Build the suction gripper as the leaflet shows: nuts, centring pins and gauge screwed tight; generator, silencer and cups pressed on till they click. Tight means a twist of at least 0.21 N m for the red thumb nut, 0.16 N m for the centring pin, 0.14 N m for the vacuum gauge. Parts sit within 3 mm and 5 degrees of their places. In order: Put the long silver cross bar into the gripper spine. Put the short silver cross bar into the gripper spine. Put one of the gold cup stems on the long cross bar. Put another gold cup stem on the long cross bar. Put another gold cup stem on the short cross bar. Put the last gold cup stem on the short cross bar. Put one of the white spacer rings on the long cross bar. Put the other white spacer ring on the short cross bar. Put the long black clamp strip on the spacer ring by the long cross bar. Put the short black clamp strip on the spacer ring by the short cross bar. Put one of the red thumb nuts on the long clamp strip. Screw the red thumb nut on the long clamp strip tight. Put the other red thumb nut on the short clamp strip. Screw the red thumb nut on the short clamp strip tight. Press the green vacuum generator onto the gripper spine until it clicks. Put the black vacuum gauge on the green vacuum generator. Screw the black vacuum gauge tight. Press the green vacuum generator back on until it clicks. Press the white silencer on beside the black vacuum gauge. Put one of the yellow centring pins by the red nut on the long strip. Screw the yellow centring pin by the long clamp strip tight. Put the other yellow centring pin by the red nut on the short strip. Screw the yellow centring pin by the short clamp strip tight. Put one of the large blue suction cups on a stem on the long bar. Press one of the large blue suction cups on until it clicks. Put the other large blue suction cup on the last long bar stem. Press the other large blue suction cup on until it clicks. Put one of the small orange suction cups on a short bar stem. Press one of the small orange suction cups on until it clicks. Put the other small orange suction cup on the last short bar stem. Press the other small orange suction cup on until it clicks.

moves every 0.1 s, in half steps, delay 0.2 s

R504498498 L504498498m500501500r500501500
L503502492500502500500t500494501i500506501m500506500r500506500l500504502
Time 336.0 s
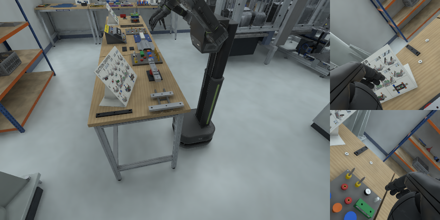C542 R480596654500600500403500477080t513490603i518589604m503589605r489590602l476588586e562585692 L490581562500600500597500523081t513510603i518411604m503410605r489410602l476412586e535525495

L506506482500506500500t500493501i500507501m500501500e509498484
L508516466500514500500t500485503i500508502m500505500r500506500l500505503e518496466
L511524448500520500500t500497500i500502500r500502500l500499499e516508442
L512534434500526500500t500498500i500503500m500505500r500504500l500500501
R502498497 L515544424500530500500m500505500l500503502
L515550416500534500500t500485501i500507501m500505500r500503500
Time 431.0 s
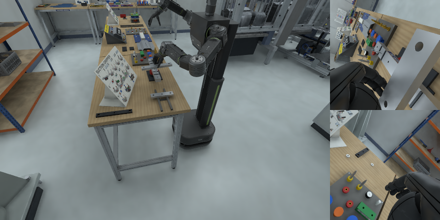C542 R478596651500600500403500476080t513490603i518589604m503589605r489590602l476588586e561584688 L488638531466593490521497402034t513484605i518437605m503437606r490444601l477442592e545598449

L496506525
L499502514
hold
hold
hold
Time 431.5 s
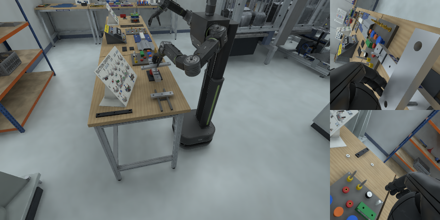C542 R479596651500600500403500476080t513490603i518589604m503589605r489590602l476588586e561584688 L487640537466593490521497402034t513484605i518437605m503437606r490444601l477442592e541600453

hold
hold
hold
L504498495
hold
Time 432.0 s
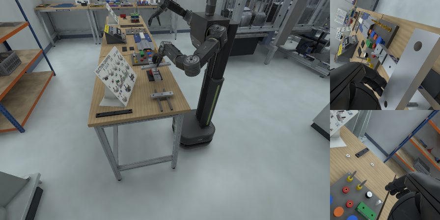C542 R479596651500600500403500476080t513490603i518589604m503589605r489590602l476588586e561584688 L487640537465593490521497402034t513484605i518437605m503437606r490444601l477442592e541600453

hold
hold
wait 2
L504498498500500503500
L504498498499500504500
L504500498501502506500
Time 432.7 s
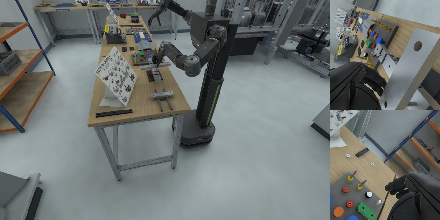C542 R478596651500600500403500476080t513490603i518589604m503589605r489590602l476588586e561584688 L487640536465593490521497402034t513484605i518437605m503437606r490444601l477442592e542600453

L504502498500502507500
L504502498500502507500
L504502498500500507500t500475493m500510497r500501500
L504502498500500507500
L506502499501500506500
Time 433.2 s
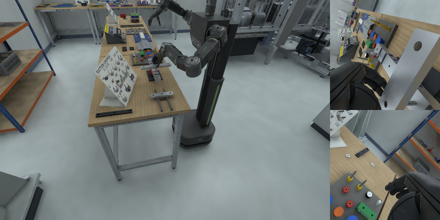C542 R479596651500600500403500476080t513490603i518589604m503589605r489590602l476588586e561584688 L487641536461591490520498402034t513484605i518437605m503437606r490444601l477442592e543601453

hold
L504498498500500503500
hold
hold
hold
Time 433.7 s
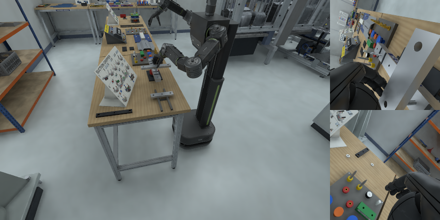C542 R479596651500600500403500476080t513490603i518589604m503589605r489590602l476588586e561584688 L487641536458590490520499402034t512484605i518437605m503437606r490444601l477442592e544602452

hold
L504498501
L503498502
L503500502
L503500500
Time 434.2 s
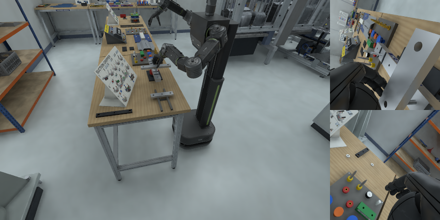C542 R479596651500600500403500476080t513490603i518589604m503589605r489590602l476588586e561584688 L487642536458590490520499402034t512484605i518437605m503437606r490444601l477442592e544602452

L504504498
L504506498
L503506500
L503506500
L503506500
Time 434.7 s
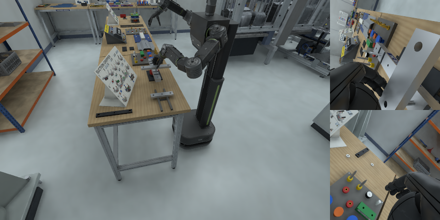C542 R479596651500600500403500476080t513490603i518589604m503589605r489590602l476588586e561584688 L487643536458590490520499402034t512484605i518437605m503437606r490444601l477442592e544603453

L503508500
L503508500
L504508501
L504506501
L503506500
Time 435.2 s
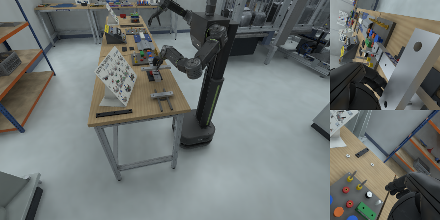C542 R479596651500600500403500476080t513490603i518589604m503589605r489590602l476588586e561584688 L487645536458590490520499402034t512484605i518437605m503437606r490444601l477442592e544604453

L503506500
L503506500
L504506501
L503506500
L503506500
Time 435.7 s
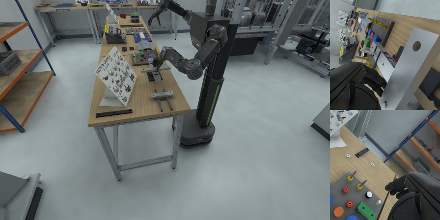C542 R479596651500600500403500476080t513490603i518589604m503589605r489590602l476588586e561584688 L487647536458590490520499402034t512484605i518437605m503437606r490445601l477442592e544605453

L503506500
L503506500
L503506500
L503508500
L503508500
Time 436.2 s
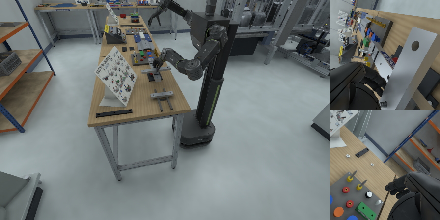C542 R479596651500600500403500476080t513490603i518589604m503589605r489590602l476588586e561584688 L487649536458590490520499402035t512484605i518437605m503437606r490445601l477442592e545606453

L503508500t501475493m501511496r500501500
L502508501
L502508501
L503508500
L504508501
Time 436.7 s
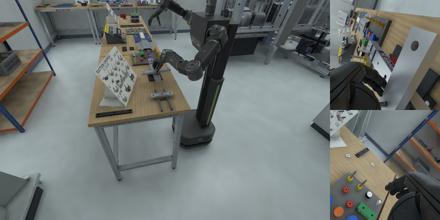C542 R479596651500600500403500476080t513490603i518589604m503589605r489590602l476588586e561584688 L487652537458590490520499402034t512484605i518437605m504437606r490445601l477442592e545607454

L504508501
L504508501
L503496500
hold
hold
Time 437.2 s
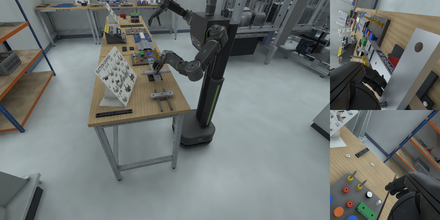C542 R479596651500600500403500476080t513490603i518589604m503589605r489590602l476588586e561584688 L487653537458590491520499402034t512485605i518438605m504438605r490445601l477442592e546608454

hold
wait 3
L504496498500498500500t502474493i499512497m500509497r500501500
L504496495500496500500
hold
L502500497500496500500
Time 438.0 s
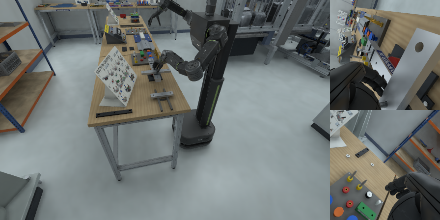C542 R478596651500600500403500476080t513490603i518589604m503589605r489590602l476588586e561584688 L487653537458590490521499402035t512484605i518437605m504437605r490446601l477442592e546608454

hold
L503502500
hold
hold
L504500498
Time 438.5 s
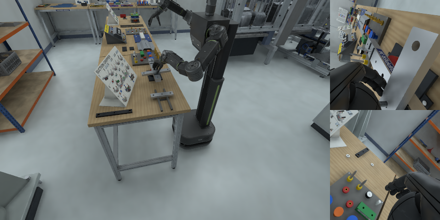C542 R479596651500600500403500476080t513490603i518589604m503589605r489590602l476588586e561584688 L487653536459590489523499403035t512484605i517437605m504437605r490446601l477442592e546609454

L503502500
hold
L503496500
hold
hold
hold
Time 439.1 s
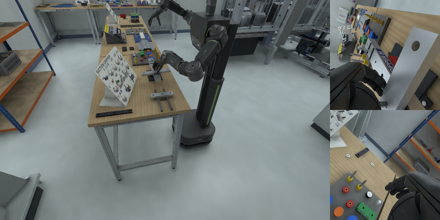C542 R479596651500600500403500476080t513490603i518589604m503589605r489590602l476588586e561584688 L487653536459590489522499403035t512484605i517437605m504437605r490446601l477442592e546609454

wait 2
L503500500t501480495i500510498m500507498
Lt500493499i500503500m500503500
Lt500501500i500499500m500499500r500499500l500499500
Lt500501500i500498500m500499500r500498500l500498500
Lt500501500i500498500m500498500r500497500l500497500
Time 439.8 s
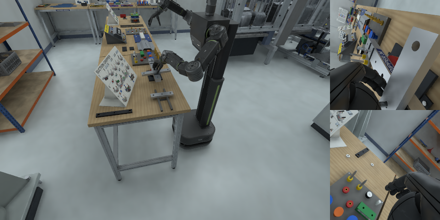C542 R479596651500600500403500476080t513490603i518589604m503589605r489590602l476588586e561584688 L487653536459590489522499403037t512486605i517437605m504437606r490446601l477442592e546609454

Lt500502500i500497500m500497500r500497500l500497500
Lt500506499i500494500m500494500r500492500l500493500
Lt500512499i500489500m500489500r500484501l500484500
Lt500512500i500488501m500488500r500484501l500483499
Lt500508500i500492500m500493500r500485500
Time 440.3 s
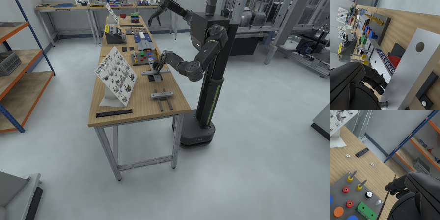C542 R479596651500600500403500476080t513490603i518589604m503589605r489590602l476588586e561584688 L487654536459590489522499403050t512492604i517430605m504430605r490437602l476433592e546609454

Lt500502500i500498500
hold
hold
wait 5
L502482497
L502464497
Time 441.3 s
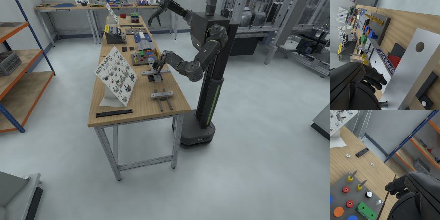C542 R479596651500600500403500476080t513490603i518589604m503589605r489590602l476588586e561584688 L487654536459590489522499403063t512499604i517423605m504423605r490422602l477421590e546609454

L501440498
L500428497
L502438494
L504458485501500498500
L508478463503500492500
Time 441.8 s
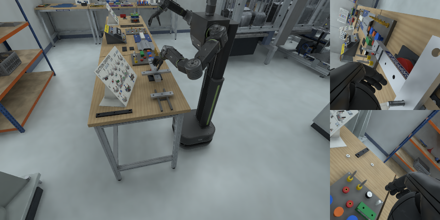C542 R479596651500600500403500476080t513490603i518589604m503589605r489590602l476588586e561584688 L487643536458590489522499403063t512499604i517423605m504423605r490422602l477421590e544604453

L512490437504500485500
L518496409504500481500
L521498388505500476500
L524500378508498473500
L526500375509498472500
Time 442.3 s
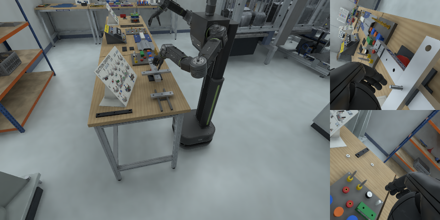C542 R479596651500600500403500476080t513490603i518589604m503589605r489590602l476588586e561584688 L489640522468594492522499402063t512499604i517423605m504423605r490422602l477421590e553598445

L527502380508498473500
L527504390506500475500
L522516404506500479500
L516532415504500481500
L515554424503500482500
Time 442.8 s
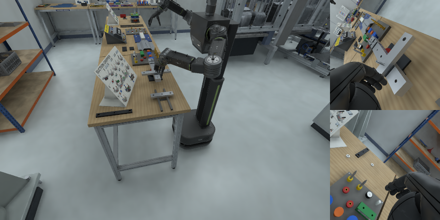C542 R479596651500600500403500476080t513490603i518589604m503589605r489590602l476588586e561584688 L495641498486599497523500403063t512499604i517423605m504423605r490422602l477421590e567593438

L514572431502500484500e510510500
L512580441502500487500
L509578452501500488500
L507564468
L507548478499500494500
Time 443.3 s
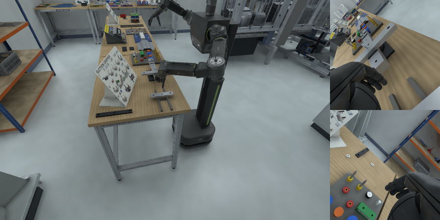C542 R479596650500600500403500476080t513490603i518589604m503589605r489590602l476588586e561584688 L497655484498600500523500403063t512499604i517423605m504423605r490422602l477421590e569595437

L504528488
hold
hold
hold
L503504500
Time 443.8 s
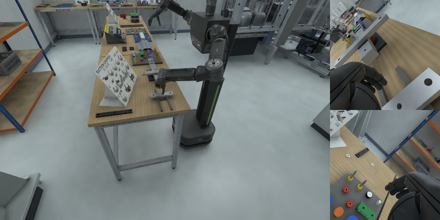C542 R479596651500600500403500476080t513490603i518589604m503589605r489590602l476588586e561584688 L498662481500600500523500403063t512499604i517423605m504423605r490422602l477421590e569598438

L504512501
L504522501
L504530501
L504536501502498501500
L506536502
L506528502
